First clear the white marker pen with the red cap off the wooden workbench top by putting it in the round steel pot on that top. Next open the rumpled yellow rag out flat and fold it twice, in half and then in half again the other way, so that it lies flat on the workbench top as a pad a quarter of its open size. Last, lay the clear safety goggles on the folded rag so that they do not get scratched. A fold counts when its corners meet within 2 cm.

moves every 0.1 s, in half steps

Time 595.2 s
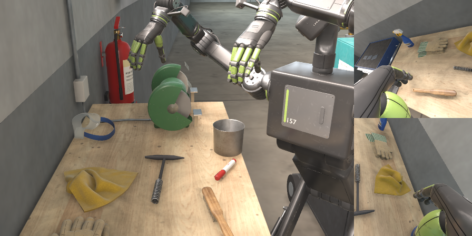C523 R478582570501600501430501429096t515488623i521606624m504606625r487607622l472604602e528578636 L544571493500600500571500571096t515512623i521394624m504394625r487393622l472396602e621539463

R502498499 L502498499
R502492499 L502494499
R502480499e500484500 L504482499e499482503
R503464497e498468501 L504466499e498464501
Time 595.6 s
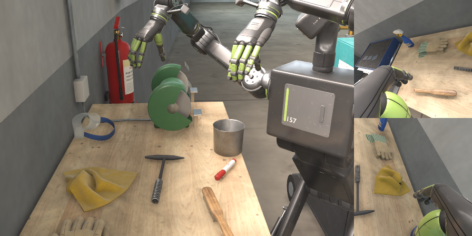C523 R478579570501600501430501429096t515488623i521606624m504606625r487607622l472604602e528577636 L545568493500600500571500571096t515512623i521394624m504394625r487393622l472396602e621538463

R503450497e500456500 L503450497e498454501
R501444497e501448497 L501444497e496454506
R502446499e501450497 L501448497e496456506
R502452499e500458500 L502454499e497458503
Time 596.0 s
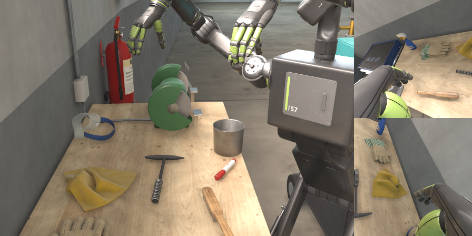C523 R478568570501600501430501429096t515488623i521606624m504606625r487607622l472604602e529566636 L544557493500600500571500571096t515512623i521394624m504394625r487393622l472396602e621528463

R502458499e498464501 L503460501e499458503
R502458499e498464501 L503460501e499458503
R504462499e498466501 L504462499e498460501
R504472499e495476504 L504472499e497462497
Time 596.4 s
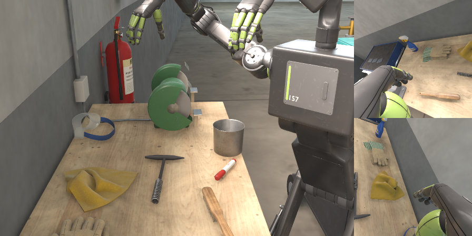C523 R478560570501600501430501429096t515488623i521606624m504606625r487607622l472604602e528557636 L544549493500600500571500571096t515512623i521394624m504394625r487393622l472396602e621519463

hold
hold
L504500499
R504494501
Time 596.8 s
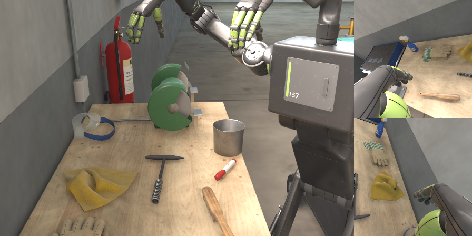C523 R477559570501600501430501429096t515488623i521606624m504606625r487607622l472604602e528556636 L544548493500600500571500571096t515512623i521394624m504394625r487393622l472396602e621517462

hold
hold
Lr500502501
Li501500500m501500500r500525500l501510505
Li502500500m502500500r501555484l504540505
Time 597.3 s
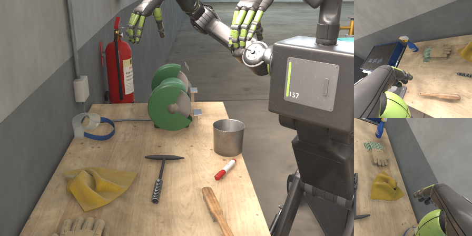C523 R478559570501600501430501429096t515488623i521606624m504606625r487607622l472604602e528556636 L544548493500600500571500571096t515512623i521394624m504394625r487400623l472397603e621517462

Lr502560458l507562484
Li502500500r502539446l506553457
Ll503525456
Ll500503472
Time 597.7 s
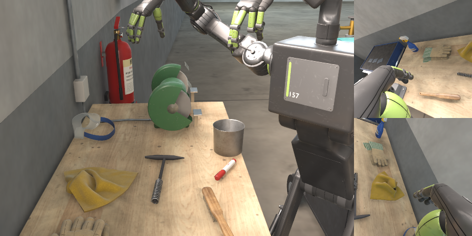C523 R478559570501600501430501429096t515488623i521606624m504606625r487607622l472604602e528556636 L544548493500600500571500571096t515512623i524395624m506394625r490460570l479463570e621517462

Lr501500496l500499493
L503502501500502500500t500494501i500509501m500507500l501499496
L500522506503510501500t500488501i500515501m500512500r500500499
L497548510503520501500t500487501i500514500m500512500
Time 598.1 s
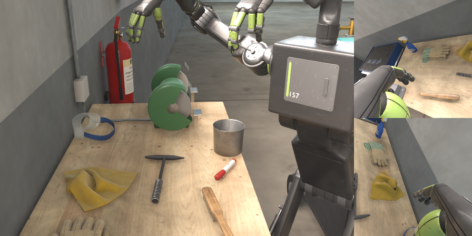C523 R478559570501600501430501429096t515488623i521606624m504606625r487607622l472604602e528556636 L544549493500600500572500570095t515509624i524400625m506398625r490460567l479461561e621517461

L493574515503532501500t500487500i500511500m500512500l500500499
L490590519504538501500t500488500i500512500m500512500
L490598520504542501500t500487500i500513500m500512500e482544456
L489602523504542501500t500488500i500505500m500512500e479548459
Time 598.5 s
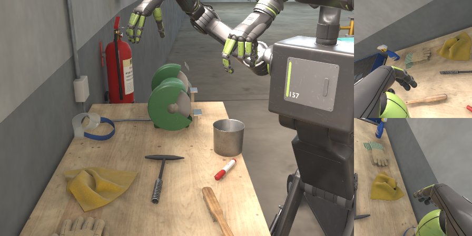C523 R478559569501600501430501429096t515488623i521606624m504606625r487607622l472604602e528556636 L542569498500600503588498547058t515491624i524420625m506415625r490460566l479461560e618526452

L490602525507542502500t500496500i500504500m500505500e475556460
L490602525507544502500t500497500m500505500e471562461
L491600522504544501500t500498500m500502500
L490600520504542501500t501487498i499507499m500507498r500499498l500500498
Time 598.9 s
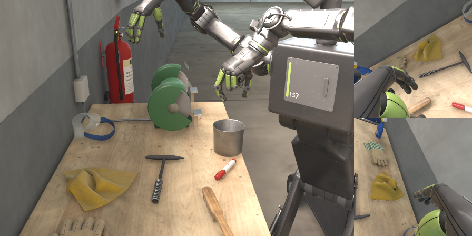C523 R478559570501600501430501429096t515488623i521606624m504606625r487607622l472604602e528556636 L539591503502600507599497516046t515484624i524423625m506423625r490460566l479461560e612538444

L489602523505542502500t500495499i500504499m500503499r500499500l500500499
L489602523505542502500t500501500i500499500m500499500r500500501l500500501
L489602523504542501500e467576486
L489602523504542501500e471576489
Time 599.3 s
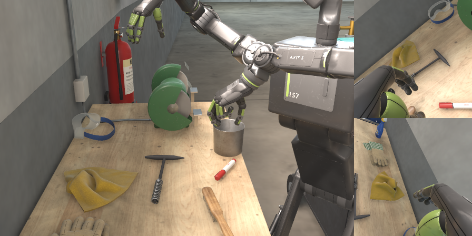C523 R478559569501600501430501429096t515488623i521606624m504606625r487607622l472604602e528556636 L536613508504599509599497485041t515481624i524425625m506424625r490460566l478461560e605555439

L490600525507544502500e474578492
L489600523507542502500
L490596520504538501500
L493590517503532501500
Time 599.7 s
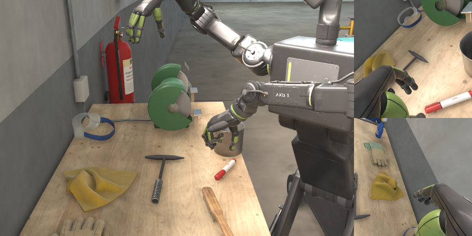C523 R478559570501600501430501429096t515488623i521606624m504606625r487607622l472604602e528556636 L533635513507599512589499455043t515482624i524424625m506423625r490460566l478461560e599572438

L497580510503520501500
L499566504503510501500e486544509
L501552502501504502500
L504538501
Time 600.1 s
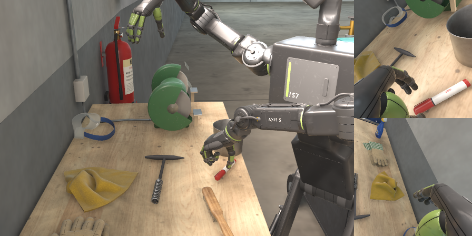C523 R478559570501600501430501429096t515488623i521606624m504606625r487607622l472604602e528556636 L532650515508599512584500446043t515482624i524424625m506423625r490460566l478461560e597582440

L504520499
L502504499
hold
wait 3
L504496501
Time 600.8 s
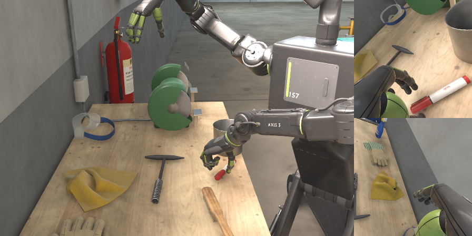C523 R478559570501600501430501429096t515488623i521606624m504606625r487607622l472604602e528556636 L532653515508599512584500446043t515482624i524424625m506423625r490460566l478461560e597584440

L506494500
hold
hold
hold
L503502501
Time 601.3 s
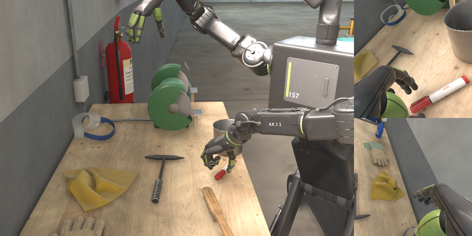C523 R478559570501600501430501429096t515488623i521606624m504606625r487607622l472604602e528556636 L533653515508599512584500446043t515482624i524424625m506423625r490460566l478461560e597584440

L503506501
L505508502
L505508502
L505508502
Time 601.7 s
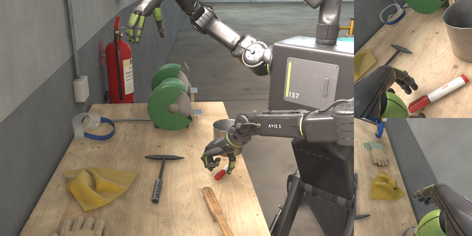C523 R478559570501600501430501429096t515488623i521606624m504606625r487607622l472604602e528556636 L533655515508599512584500446043t515482624i524424625m506423625r490460566l478461560e597585440

L503510501
L503510501
L502508499
L504508499
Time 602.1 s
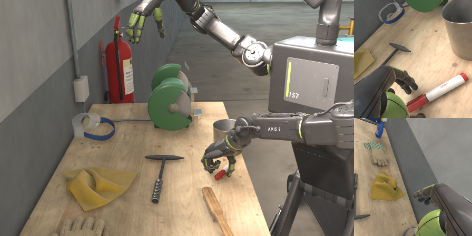C523 R478559570501600501430501429096t515488623i521606624m504606625r487607622l472604602e528556636 L533657515508599512584500446043t515482624i524424625m506423625r490460566l478461560e597587440

L504510501
L503510501
L503508501
L502508499
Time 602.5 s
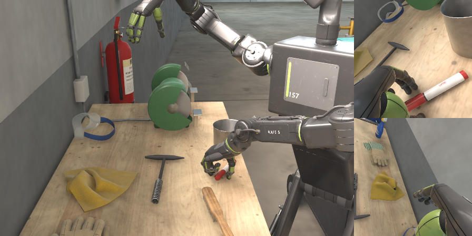C523 R478559570501600501430501429096t515488623i521606624m504606625r487607622l472604602e528556636 L533659515507599512584500446043t515482624i524424625m506424625r490460566l478461560e597588440

L503498501
L504496499m501499501
Lm501499501
hold
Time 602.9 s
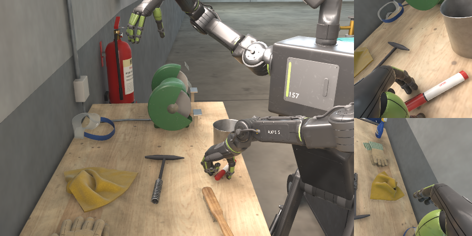C523 R477559570501600501430501429096t515488623i521606624m504606625r487607622l472604602e528556636 L533659515507599512584500446043t515482624i524424625m507424625r490460566l478461560e597588440

hold
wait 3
Lt500495500i500505500m499505500
hold
Li500505500
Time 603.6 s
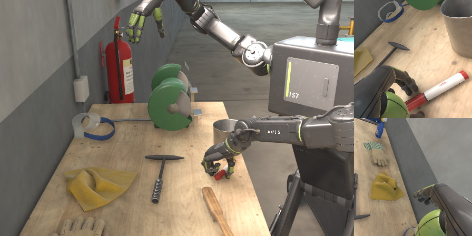C523 R478559570501600501430501429096t515488623i521606624m504606625r487607622l472604602e528556636 L533659515507599512584500446037t515479624i524427625m506427625r490460566l478461560e597588440

Lt500497500i500505500m500505500
Lt500497500i500505500m500505500
Lt500497500i500505500
Lt500497500i500505500m500505500
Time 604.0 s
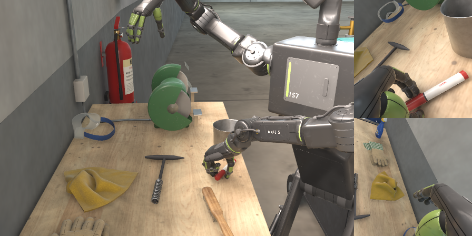C523 R478559570501600501430501429096t515488623i521606624m504606625r487607622l472604602e528556636 L533659515507599512584500446027t515475624i524434625m506432625r490460566l478461560e597588440

Lt500496500i500505500m500505500
Li500505500
Lt500496500i500505500m500505500
Lt499496500i500505500m500505500
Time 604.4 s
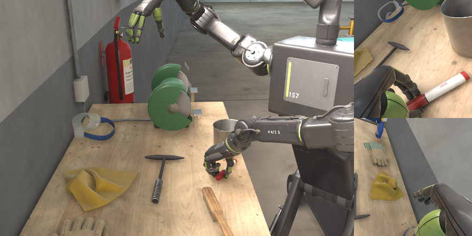C523 R478559570501600501430501429096t515488623i521606624m504606625r487607622l472604602e528556636 L533659515507599512584500446019t515472624i524439626m506437625r490460566l478461560e597588440

Lt500501500i500501500
Lt500499500i500502500m501500500
L504500499t501492498i499504499m500502499r500500499l501500499
Lt501484496i499507498m500504498r500500497l501500497
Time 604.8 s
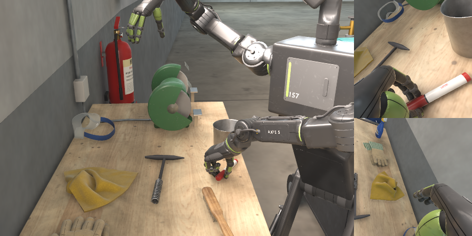C523 R478559570501600501430501429096t515488623i521606624m504606625r487607622l472604602e528556636 L533659515507599512584500446017t515472624i524440626m506439625r490460566l479461560e597588440

Lt502481495i498509497m499507497
Lr500500497l501500497
Lt502483495i498510497m499509497r500500497l501500497
Lr500500497
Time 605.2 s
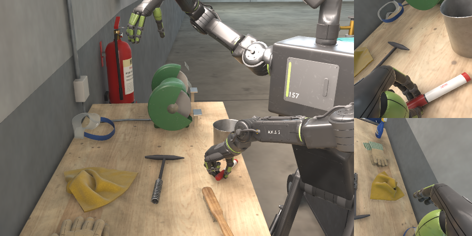C523 R478559570501600501430501429096t515488623i521606624m504606625r487607622l472604602e528556636 L533659515507599512584500446015t515470624i523440626m506440625r490460562l479461556e597588440

Li499511496r500500497l500500498
Lr500500497l500500498
L504496499
L504478499i498509497m500507497r500499497l500499498
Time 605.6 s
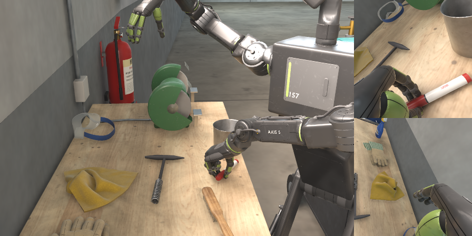C523 R478559570501600501430501429096t515488623i521606624m504606625r487607622l472604602e528556636 L533659515508599512584500446014t515470624i525441626m506441625r490460559l479461553e597588440

L503456501
L503442508499504504500
L507436512501510508500r500499499l500499499
L511432524500524519500
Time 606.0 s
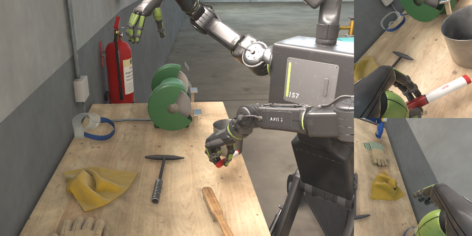C523 R478559570501600501430501429096t515488623i521606624m504606625r487607622l472604602e528556636 L533646517504599512581504442015t515470624i524441626m506440625r490459557l478459552e598583439

L514426538501538532500e505468496
L518422549499548539500r499499499l500499499
L518420551500550542500
L519424553500552542500
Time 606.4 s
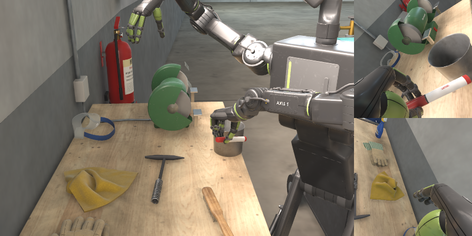C523 R478559570501600501430501429096t515488623i521606624m504606625r487607622l472604602e528556636 L535630527479597514552524418015t515470624i524441626m506440625r490458556l478458551e599576438

L518428551501552544500
L518434551501552544500
L518442549501552544500
L518452551499552543500
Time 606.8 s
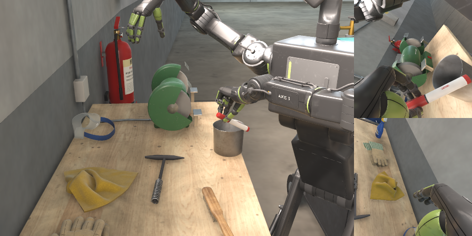C523 R478559570501600501430501429096t515488623i521606624m504606625r487607622l472604602e528556636 L538616538457586527508534406015t515470624i524441626m506440625r490458556l478458551e599577438

L516460550499552543500
L516470550501554544500
L516476550501554544500
L516482550499554545500
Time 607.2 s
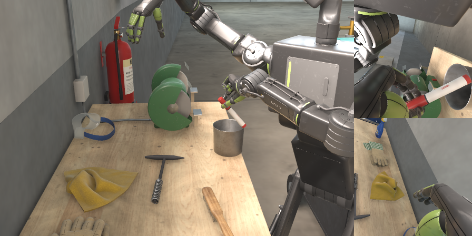C523 R478559570501600501430501429096t515488623i521606624m504606625r487607622l472604602e528556636 L540610550446570546462529412015t515470624i524441626m506440625r490458556l478458551e595592443

L513486548499552545500e470556547
L513488547500550542500e470524541
L511488543502546540500e470494534
L508490533501536532500e475484526
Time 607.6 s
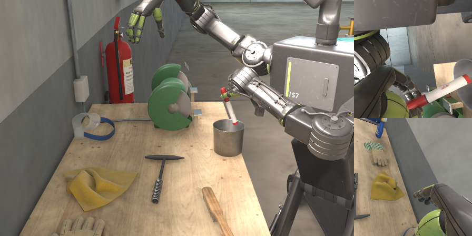C523 R478559570501600501430501429096t515488623i521606624m504606625r487607622l472604602e528556636 L542607560447553566428512432015t515470624i524441626m506440625r490458556l478458551e589598451

L506494523499524522500e482484519
L506496511500514511500e488488513
hold
hold
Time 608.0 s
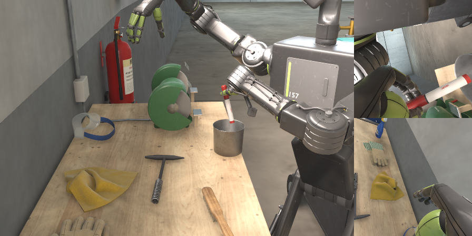C523 R478559570501600501430501429096t515488623i521606624m504606625r487607622l472604602e528556636 L543606562449550571421507439015t515470624i524441626m506440625r490458556l478458551e587595453

hold
hold
L505518502e500500500
L506540504e500500500
L505556502e504520501
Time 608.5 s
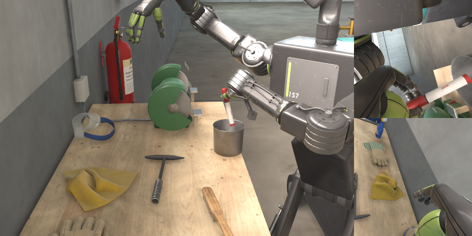C523 R478559570501600501430501429096t515488623i521606624m504606625r487607622l472604602e528556636 L543611563449550570421507438015t515470624i524441626m506440625r490458556l478458551e587595453

L504566501e506536504
L504572501t503482494i498510496r500499500
L503572501
L503560501
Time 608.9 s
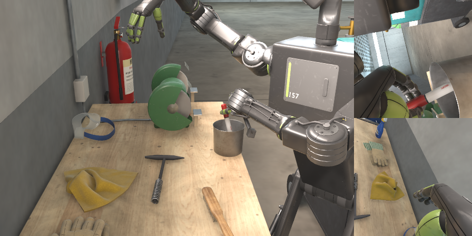C523 R478559570501600501430501429096t515488623i521606624m504606625r487607622l472604602e528556636 L543626563449550570422507438014t515470624i524441625m506441625r490457556l478458551e589605454

L504544499
L504532499
L504524501
L504512501
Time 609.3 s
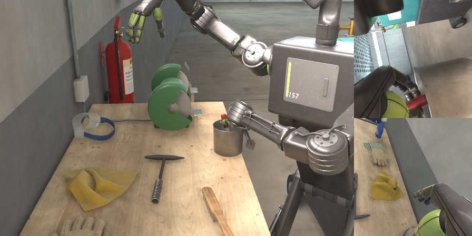C523 R478559570501600501430501429096t515488623i521606624m504606625r487607622l472604602e528556636 L543634563449549570422507438014t515470624i524441625m506441625r490457556l478458551e591611455

Lt502487497i499508498m500505498
L502498499t501495499i499503499m500502499
Lt500501500i500499500m500499500
Lt500503500i500497500m500497500
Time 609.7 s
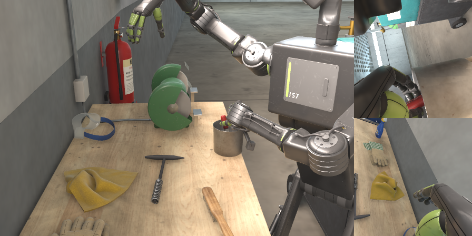C523 R478559570501600501430501429096t515488623i521606624m504606625r487607622l472604602e528556636 L543635563449550570422507438017t516472625i524440626m506440625r490457556l478458551e591611455

Lt500504500i500495500m500495500
Lt500509500i500488500m500489500r500500503l500502504
Lt500505500i500491500m500491500r500501504l500501503
Lt500502500r500502507l501502506
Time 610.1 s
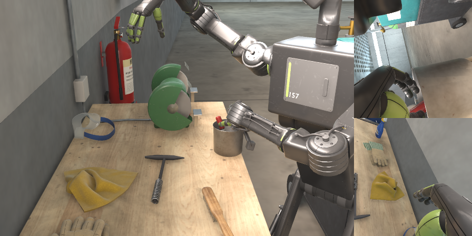C523 R478559570501600501430501429096t515488623i521606624m504606625r487607622l472604602e528556636 L543634563449550570422507438034t515479625i524430626m506430625r490458558l478459553e591611455

Ll501500503
Lr500500503l500500503
L504494499r500500502l500500502
L506474494r500500502
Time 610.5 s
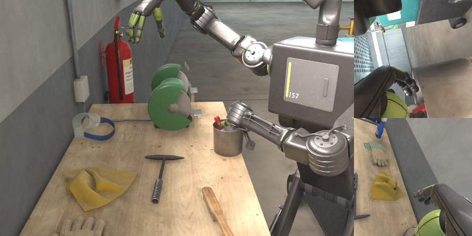C523 R478559570501600501430501429096t515488623i521606624m504606625r487607622l472604602e528556636 L543634563449550570422507438034t516478625i524429626m506429625r490459564l478460557e591611455

L510452488
L515430484l501500501
L518420479500498500500r500501501e501450474
L520424467501494496500e509448467
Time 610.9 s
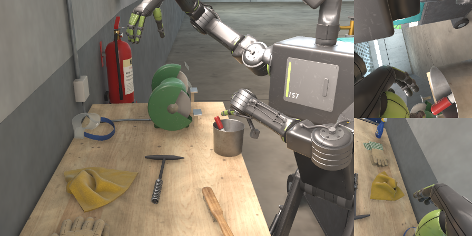C523 R478559570501600501430501429096t515488623i521606624m504606625r487607622l472604602e528556636 L545621560449550570422507438034t516478625i524429626m506429625r490459565l479460559e591603450

L522436456500486489500l500501501e521450458
L527456435500476481500e545460441
L529470415501466472500e566458429
L531482404501462468500e582454426
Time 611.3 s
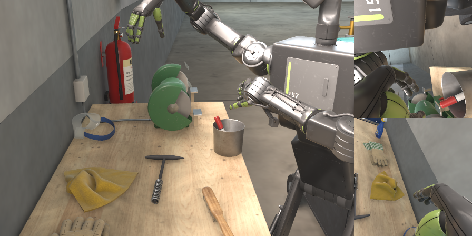C523 R477559570501600501430501429096t515488623i521606624m504606625r487607622l472604602e528556636 L550611546445557561435516426034t516478625i524429626m506429625r490460566l478461560e601593437

L532488401500460466500
L532488399502458463500
L530488400500458464500e598450452
L529490404500458464500e593446464
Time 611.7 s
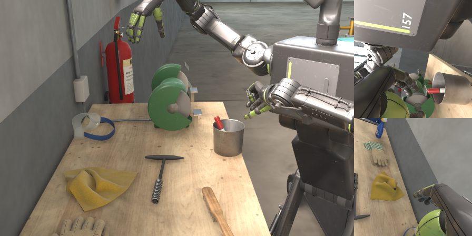C523 R478559569501600501430501429096t515488623i521606624m504606625r487607622l472604602e528556636 L556610523446572544467530410034t516478625i524429626m506429625r490460566l478461560e622583424

L526490412499462468500e588456473
L522492431499470475500e569466484
L515494452500480483500e544476493
L508496476499490492500
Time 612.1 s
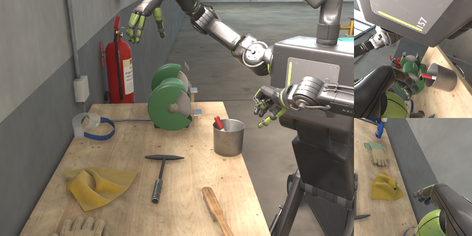C523 R478559569501600501430501429096t515488623i521606624m504606625r487607622l472604602e528556636 L561609507452581532495534406034t516478625i524429626m506429625r490460566l478461560e637576420

hold
hold
hold
hold
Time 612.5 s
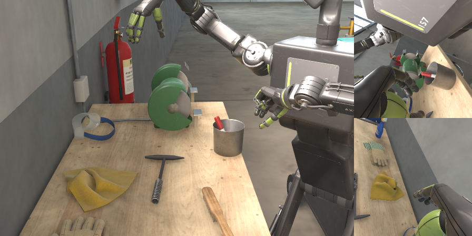C523 R478559570501600501430501429096t515488623i521606624m504606625r487607622l472604602e528556636 L561608506452582531496534406034t516478625i524429626m506429625r490460566l478461560e638575420

hold
hold
L504500499
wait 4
Ri501500500r500492501l500499501
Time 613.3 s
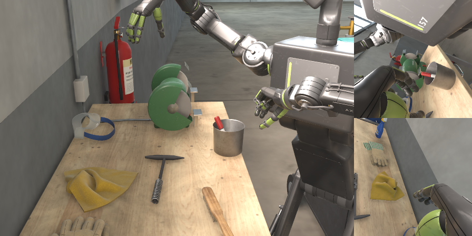C523 R478559570501600501430501429096t515488623i521606624m504606625r487607622l472604602e528556636 L561609506452582531496534406034t516478625i524429626m506429625r490460566l478461560e638575420

Ri502500500m501500500r500462496l502480507
Rm502500500r502437471l505448498
Ri502500500m502500500r502446450l507437471
Rr502473451l505458452
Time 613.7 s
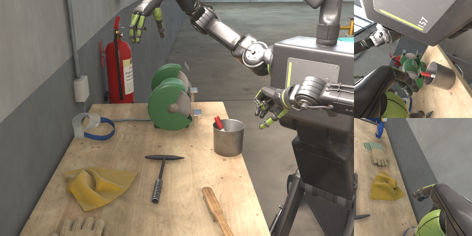C523 R478559570501600501430501429096t515488623i523605624m506606625r489541584l478543590e528556636 L561609506452582531496534406034t516478625i524429626m506429625r490460566l478461560e638575420

Rr501495472
Rl501500484
Rl501500498
Rr500500499l501500498
R500502500499502498500
